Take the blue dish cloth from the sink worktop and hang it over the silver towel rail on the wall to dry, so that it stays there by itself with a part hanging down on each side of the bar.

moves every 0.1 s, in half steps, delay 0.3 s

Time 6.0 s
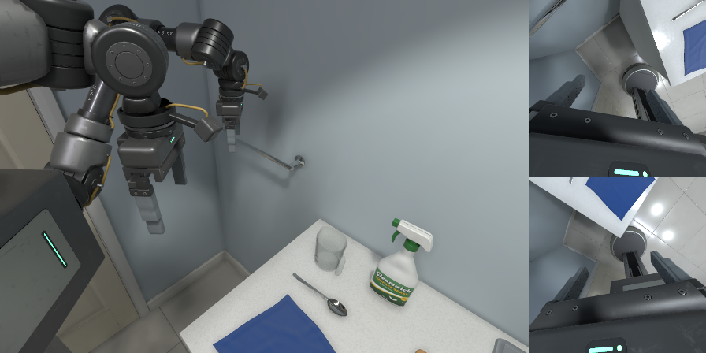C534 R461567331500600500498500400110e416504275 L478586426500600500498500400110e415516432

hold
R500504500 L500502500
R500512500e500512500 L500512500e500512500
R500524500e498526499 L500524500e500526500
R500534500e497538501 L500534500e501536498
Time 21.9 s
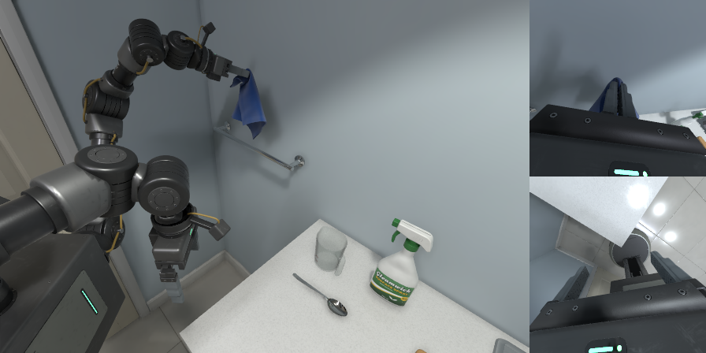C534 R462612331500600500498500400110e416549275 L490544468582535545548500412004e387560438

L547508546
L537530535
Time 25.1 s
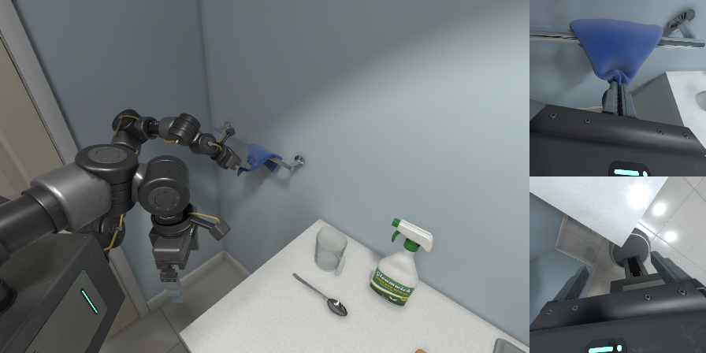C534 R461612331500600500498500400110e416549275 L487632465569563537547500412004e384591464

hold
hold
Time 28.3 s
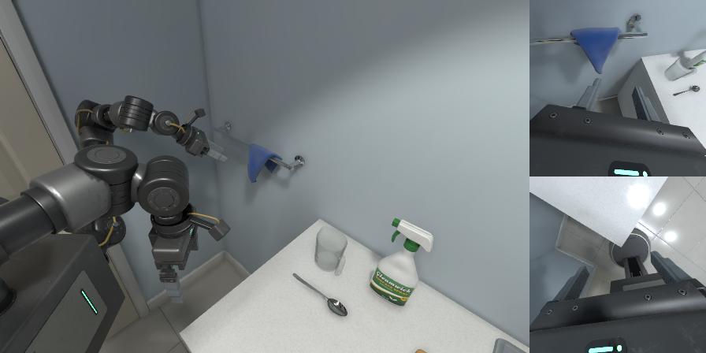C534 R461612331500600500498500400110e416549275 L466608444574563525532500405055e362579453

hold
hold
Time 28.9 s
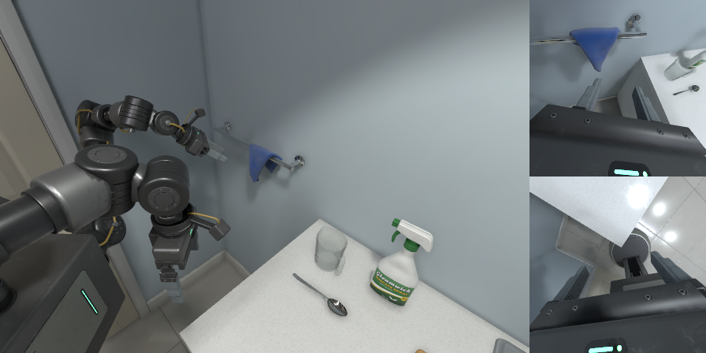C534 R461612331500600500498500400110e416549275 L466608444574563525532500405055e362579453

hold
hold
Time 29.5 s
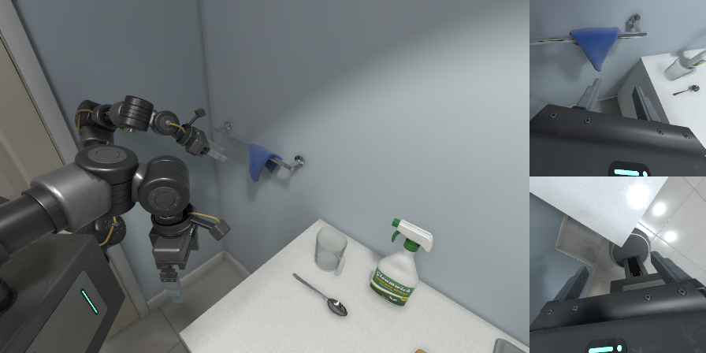C534 R461612331500600500498500400110e416549275 L466608444574563525532500405055e362579453

hold
hold
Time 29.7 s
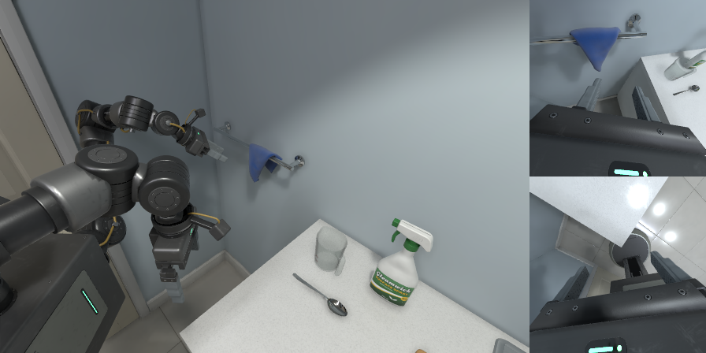C534 R461612331500600500498500400110e416549275 L466608444574563525532500405055e362579453

hold
hold
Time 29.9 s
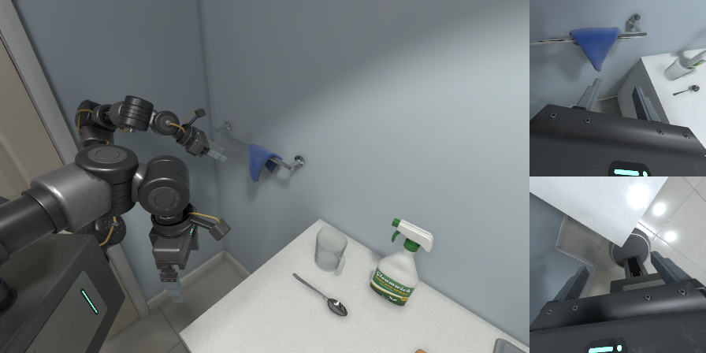C534 R461612331500600500498500400110e416549275 L466608444574563525532500405055e362579453

done
